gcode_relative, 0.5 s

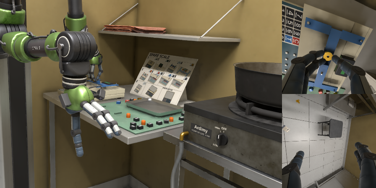R 335 -397 148, 48 -34 -81, 66 -47 59, 126, tips 0 -75 146, 12 74 147, -12 74 147. L 63 728 105, 0 0 -100, 53 85 0, 16, tips 0 16 145, 12 -20 146, -12 -15 147. Base. Camera 498 -1076 423, -8 97 -21, 99 9 5

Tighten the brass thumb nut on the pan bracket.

T1 G91 G1 X-0.1 Y-0.4 Z-0.1
T2 G91 G1 X-0.1 Y-0.2 Z0.0 A0.0 B0.0 C-0.3 S0.0
T2 M100 (thumb) 0.0 -17.7 -9.9
T2 M100 (index) 0.0 15.2 -6.9
T2 M100 (middle) 0.0 15.6 -7.3
